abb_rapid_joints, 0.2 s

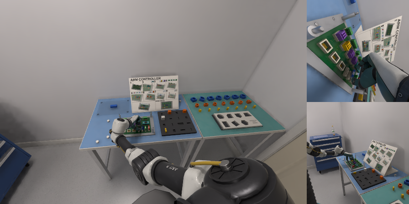R joints 36 -6 37 -61 -66 45, 567 -297 55, -28 -53 -80, 86 -50 4, 19, tips 15 23 124, 15 70 125, 6 44 74, -10 40 66, -21 39 60. Torso joints 390. Base. Head -36 40. Camera 68 -53 761, 61 -45 -65, -59 -81 1
MoveAbsJ [35.6,-6.4,37.3,-61.1,-66.1,44.7], vmax, fine, tool0;
g_MoveTo 19.0;
Set_thumb [15.1,22.8,124.4];
Set_index [15.4,70.2,125.4];
Set_middle [6.1,43.5,74.3];
Set_ring [-9.9,40.2,66.3];
Set_little [-21.0,38.8,59.8];
Set_torso [389.9];
Set_base [0.0,0.0,0.0];
Set_head [-35.9,39.9];

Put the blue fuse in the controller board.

MoveAbsJ [35.7,-6.2,37.1,-61.0,-66.0,44.8], vmax, fine, tool0;
g_MoveTo 18.6;
Set_thumb [15.2,22.9,124.4];
Set_index [15.1,69.8,125.3];
Set_middle [5.7,44.0,74.5];
Set_ring [-9.9,40.2,66.4];
Set_little [-20.7,38.7,59.4];
